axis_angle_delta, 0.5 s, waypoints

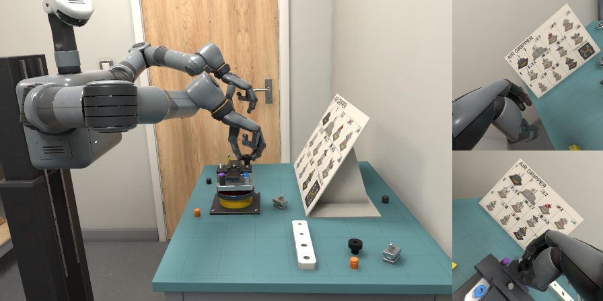R 544 -30 151, 1 -2 -100, 99 17 1, 21, tips 17 27 123, 25 66 124, 6 64 125, -14 43 57. L 515 289 224, 0 0 -100, -100 1 0, 41, tips 17 -18 124, 26 -76 125, 6 -76 125, -13 -40 66. Base. Camera 595 -1046 467, -10 95 -28, 99 9 -6

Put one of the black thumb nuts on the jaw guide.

right position: -0.1 0.0 -0.4; gripper: 2.6; thumb: 0.0 -0.2 0.0; index: 0.0 0.3 0.0; middle: 0.0 0.3 0.1; ring: 0.0 0.0 0.0
left position: 0.0 0.0 0.0; gripper: 4.1; thumb: 0.0 0.0 0.0; index: 0.0 0.0 0.0; middle: 0.0 0.0 0.0; ring: 0.0 0.0 0.0
base: 0.0 0.0 0.0
